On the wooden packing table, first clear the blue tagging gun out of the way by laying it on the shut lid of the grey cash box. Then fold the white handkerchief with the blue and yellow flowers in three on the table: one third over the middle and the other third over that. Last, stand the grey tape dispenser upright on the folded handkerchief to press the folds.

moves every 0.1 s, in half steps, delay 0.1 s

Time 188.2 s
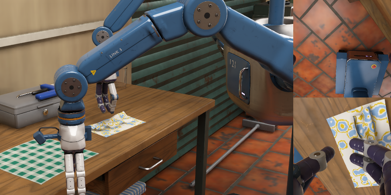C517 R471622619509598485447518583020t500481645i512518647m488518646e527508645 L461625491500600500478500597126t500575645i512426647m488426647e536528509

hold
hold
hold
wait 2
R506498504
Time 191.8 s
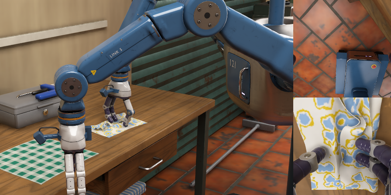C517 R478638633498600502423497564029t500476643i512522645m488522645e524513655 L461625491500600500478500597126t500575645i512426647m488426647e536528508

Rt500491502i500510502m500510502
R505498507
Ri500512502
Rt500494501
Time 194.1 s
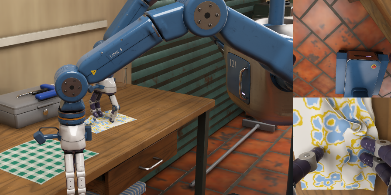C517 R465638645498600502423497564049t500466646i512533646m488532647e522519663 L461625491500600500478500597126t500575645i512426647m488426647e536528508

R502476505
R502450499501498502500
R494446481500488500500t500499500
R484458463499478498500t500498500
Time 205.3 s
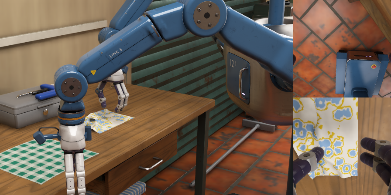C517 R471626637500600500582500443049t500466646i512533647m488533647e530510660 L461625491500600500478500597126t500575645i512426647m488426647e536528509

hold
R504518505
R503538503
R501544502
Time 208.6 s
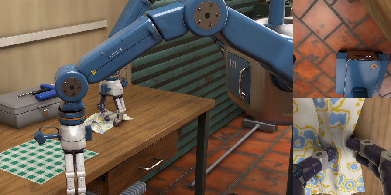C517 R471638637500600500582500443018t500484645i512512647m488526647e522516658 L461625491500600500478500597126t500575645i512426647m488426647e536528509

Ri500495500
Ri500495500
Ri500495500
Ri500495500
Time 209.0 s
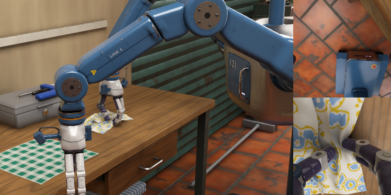C517 R471638637500600500582500443016t500483645i512507647m488526646e522516658 L461625491500600500478500597126t500575645i512426647m488426647e536528509

Ri500495500
Ri500495500
Rt500502500i500499499m500498500
Rt500506498i500497498m500495499
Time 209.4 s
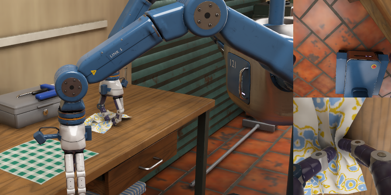C517 R471638637500600500582500443013t500484645i512502646m488527646e522516658 L461625491500600500478500597126t500575645i512426647m488426647e536528509

Rt500507498i500497498m500493499
hold
Ri500496498
Rt500505499m500497500
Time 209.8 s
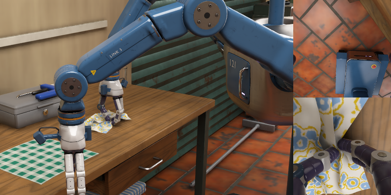C517 R471639637500600500582500443006t500488644i512502646m488521645e522516658 L461625491500600500478500597126t500575645i512426647m488426647e536528509

hold
Ri500495499
Rt500505498i500494498
Rm500499499
Ri500494498
Rm500499500
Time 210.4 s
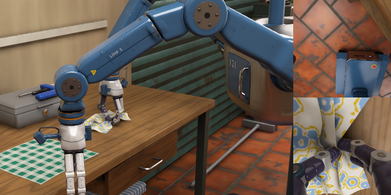C517 R471638637500600500582500443004t500489644i512502646m488518645e522516658 L461625491500600500478500597126t500575645i512426647m488426647e536528509

hold
R505502507499500498500
R503500507493500488500i500494498
R500498509486500478500
R500498509482500473500
R499498507481500471500t500505499
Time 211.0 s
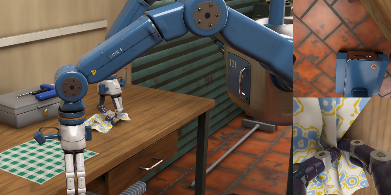C517 R471638637508600495582491443003t500489644i512502646m488517645e521518659 L461625491500600500478500597126t500575645i512426647m488426647e536528508

R499498507481500471500
R501496506481500471500i500493497m500499500
R501498506481500471500t500505499i500492497
R499498507481502471500t500505498
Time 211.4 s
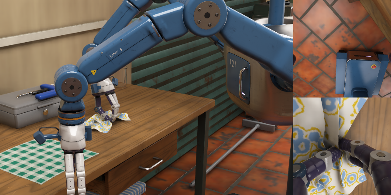C517 R470638638528594481577466446002t500490644i512502647m488517645e516526660 L461625491500600500478500597126t500575645i512426647m488426647e536528508

R499496507481502471500m500499500
R501496506481500471500t500505498m500499500
R502496505482500473500
R502496505483500477500m500499500
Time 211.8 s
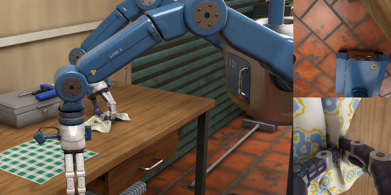C517 R469637638547583468568444453002t500490644i512502647m488516645e509536658 L461625491500600500478500597126t500575645i512426647m488426647e536528508

R504496505490500487500
hold
Rt500506498
hold
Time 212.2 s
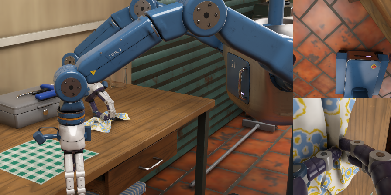C517 R469637638555574462561433458001t500490644i512502647m488515645e506544657 L461625491500600500478500597126t500575645i512426647m488426647e536528508

hold
R505498502m500499500
R503498501
R503498501
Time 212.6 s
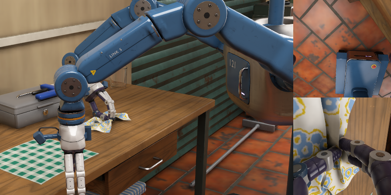C517 R469637638555574462561433458001t500491645i512503648m488515645e506544657 L461625491500600500478500597126t500575645i512426647m488426647e536528509

hold
hold
R505498502509502511500
R503496503517500523500
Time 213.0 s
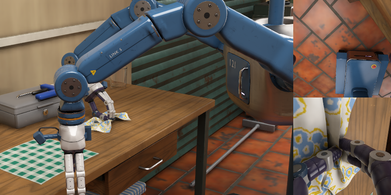C517 R468637638555574462561433458001t500491645i512503648m488514645e505544656 L461625491500600500478500597126t500575645i512426647m488426647e536528509

R502494504519500529500
R502494505520500530500
R502494505522500530500
R503494503521500528500
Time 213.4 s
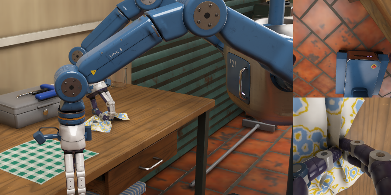C517 R468637639537589475574455449000t500491645i512503648m488514645e513530659 L461625491500600500478500597126t500575645i512426647m488426647e536528509

R505494502519500529500
R506492504519500529500
R506492504518500527500
R508494503517500523500
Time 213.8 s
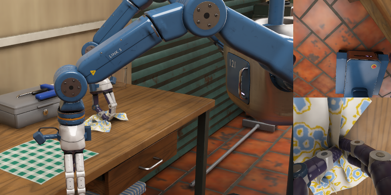C517 R467637639520597486580476445000t500491645i512503648m488514645e518523660 L461625491500600500478500597126t500575645i512426647m488426647e536528509

R506496504510500513500
R506496504504500505500
hold
hold
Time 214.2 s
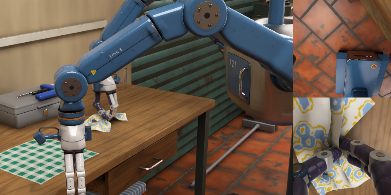C517 R467636639509599494582490444000t500491645i512503648m488514645e520519659 L461625491500600500478500597126t500575645i512426647m488426647e536528509

hold
hold
R507498506
R507496506
R507496506
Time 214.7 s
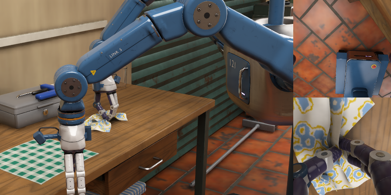C517 R467636639509599494582489444000t500491645i512503648m488514645e521519659 L461625491500600500478500597126t500575645i512426647m488426647e536528508

hold
hold
R500496511509502511500
R497492517517502523500t500502498i500498497m500501500
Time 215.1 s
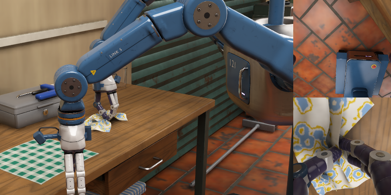C517 R467636639508600495582491444000t500491645i512503648m488514645e521519660 L461625491500600500478500597126t500575645i512426647m488426647e536528508

R498490516519500529500t500495500i500508499m500503501
R499490513520500530500t500489501i500515499m500504501
R500492511521500528500t500489502i500516500m500504501
R499492512520500526500i500510500
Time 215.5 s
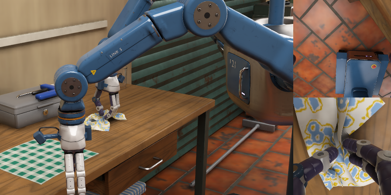C517 R465634642487599509581516444013t500484645i512512646m488517646e524514659 L461625491500600500478500597126t500575645i512426647m488426647e536528509

R499494512518500525500
R496496511515500524500
R494496511513500519500
R492498512508500514500
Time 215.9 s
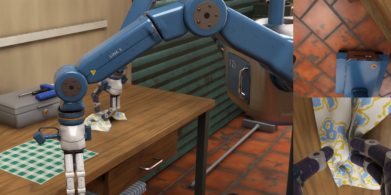C517 R462633644470593521577537448022t500480646i512519646m488519646e525512654 L461625491500600500478500597126t500575645i512426647m488426647e536528509

R491498515506502508500
R493500514
R498500510
R503500507
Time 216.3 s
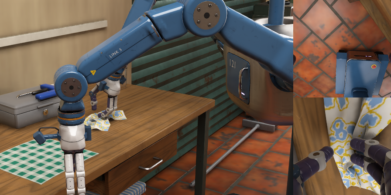C517 R459633646466591524575542449022t500480646i512519646m488519646e524512654 L461625491500600500478500597126t500575645i512426647m488426647e536528509

hold
hold
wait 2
R505500502
hold
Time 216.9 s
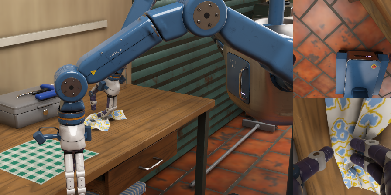C517 R459633646466591524575542449022t500480646i512519646m488519646e524512653 L461625491500600500478500597126t500575645i512426647m488426647e536528508

R506500504500500500500
hold
hold
R516482497
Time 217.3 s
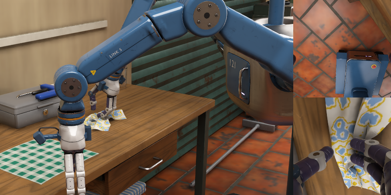C517 R459633646466591524575542449022t500480646i512519646m488519646e524512654 L461625491500600500478500597126t500575645i512426647m488426647e536528509

R530466489
R543474479
R551494473
R547504477
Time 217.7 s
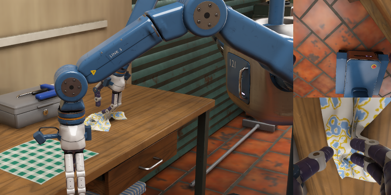C517 R466628641465591524575542449022t500480646i512519646m488519646e529506648 L461625491500600500478500597126t500575645i512426647m488426647e536528509

R538504483
R523504492
hold
hold
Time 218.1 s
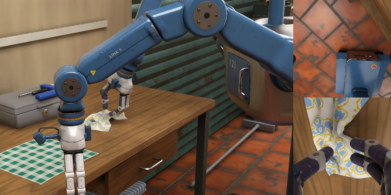C517 R470629638465591524575542449022t500480646i512519646m488519646e530505643 L461625491500600500478500597126t500575645i512426647m488426647e536528509

hold
hold
R505514511502500505500
R506530519506500508500
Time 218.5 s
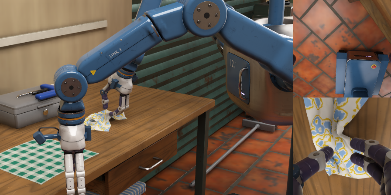C517 R470629638465590524575543449022t500480646i512519646m488519646e530505643 L461625491500600500478500597126t500575645i512426647m488426647e536528509

R505536522507500510500
R504530518506500508500
R498518516504500505500
R493506514
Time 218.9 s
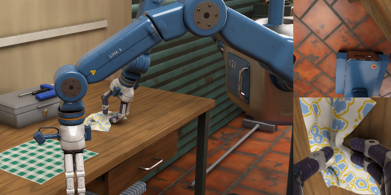C517 R470636641460587528572549451022t500480646i512519646m488519646e525509644 L461625491500600500478500597126t500575645i512426647m488426647e536528508

R493502514501500502500
R492500512
R490498513
R492496512
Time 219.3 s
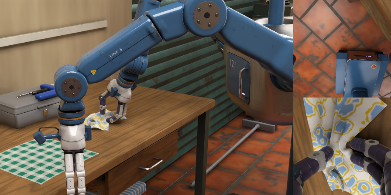C517 R467636644459587528572550451022t500480646i512519646m488519646e523511648 L461625491500600500478500597126t500575645i512426647m488426647e536528508

R494494511
R496490511
R496488511
R497488508
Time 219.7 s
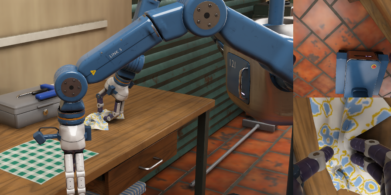C517 R464635645459587528572550451022t500480646i512519646m488519646e524512651 L461625491500600500478500597126t500575645i512426647m488426647e536528508

R501492506
hold
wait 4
R507500506
hold
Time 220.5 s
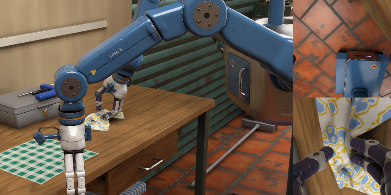C517 R464633646459587528572550451022t500480646i512519646m488519646e525511653 L461625491500600500478500597126t500575645i512426647m488426647e536528509

hold
hold
R511490500499516498500t500503499i500499500m500499500
R515482494498530495500t500507498i500496499m500497499
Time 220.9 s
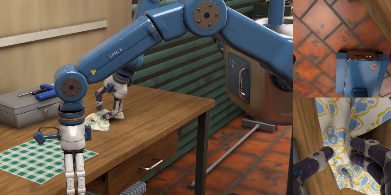C517 R464634646459587528572550451022t500480646i512519646m488519646e525511653 L461625491500600500478500597126t500575645i512426647m488426647e536528509

R515482489498536496500t500503499i500499500m500499500
R513488490499538498500t500505498i500496499m500496499
R512494493500538500500t500498501i500500501m500500501
R509498496503538501500
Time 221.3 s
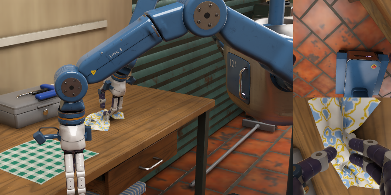C517 R466630644469588536558548434015t500485644i512516646m488517646e526508640 L461625491500600500478500597126t500575645i512426647m488426647e536528509

R507500497503538501500
R507500495503538501500
R507498495503536501500
R509498496503538501500
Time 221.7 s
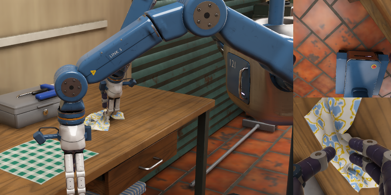C517 R467630642481587546535550420017t500483645i512517647m488517647e524510627 L461625491500600500478500597126t500575645i512426647m488426647e536528509

R507498497503538501500
R507498495503538501500
R507498495503538501500
R507498495503536501500
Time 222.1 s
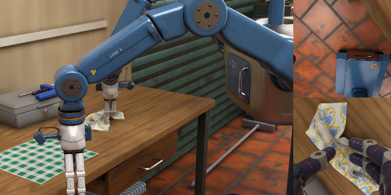C517 R468630641493586551514551415017t500483645i512517647m488517647e522512623 L461625491500600500478500597126t500575645i512426647m488426647e536528509

R507498497503532501500
R505498498503526501500
R504498500503516501500
hold
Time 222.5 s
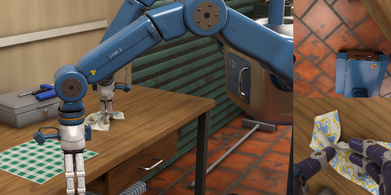C517 R469630639505585553492553416017t500483645i512517647m488517647e519516621 L461625491500600500478500597126t500575645i512426647m488426647e536528509

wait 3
R503498501
hold
hold
R506500508501494487500
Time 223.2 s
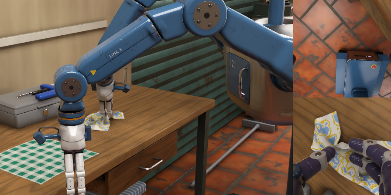C517 R469630640506585553491553416017t500483645i512517647m488517647e519516621 L461625491500600500478500597126t500575645i512426647m488426647e536528508

R508502518504490474500
R510506522506488469500
R509506520506488469500
R508510518506488473500
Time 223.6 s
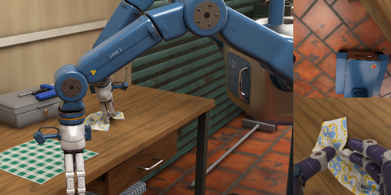C517 R471631643517581556507556417018t500483645i512517647m488517647e516519622 L461625491500600500478500597126t500575645i512426647m488426647e536528508

R510516517504490479500
R507518516503494488500
R505516515
R505510515
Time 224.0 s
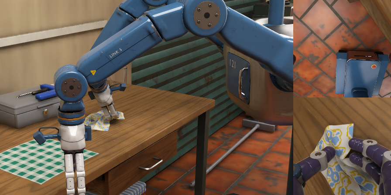C517 R472635647525577559519556419018t500483645i512517647m488517647e511525624 L461625491500600500478500597126t500575645i512426647m488426647e536528509

R505502515
R504498518
R504498518
R504494518
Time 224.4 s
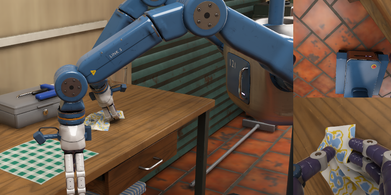C517 R472635650524577559519556419018t500483645i512517647m488517647e511525627 L461625491500600500478500597126t500575645i512426647m488426647e536528508

R503490516
R502488514
R503488512
R503490507
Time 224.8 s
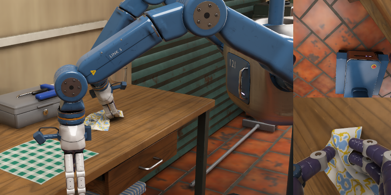C517 R472634653524577559519556419017t500483645i512517647m488517647e511525630 L461625491500600500478500597126t500575645i512426647m488426647e536528508

hold
hold
hold
R500492509500498500500
R494486516500494500500
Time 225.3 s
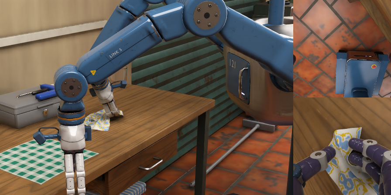C517 R472633653524577559519556419017t500483645i512517647m488517647e512524630 L461625491500600500478500597126t500575645i512426647m488426647e536528508

R491484519500492500500
R489486520500490500500
R489490520501488502500
R487492521501488502500
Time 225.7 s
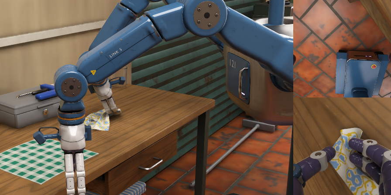C517 R469630657520577560525556421017t500483645i512517647m488517647e513522634 L461625491500600500478500597126t500575645i512426647m488426647e536528508

R488494518500488500500
R489494516500490500500
R494496511
R501496506503498501500
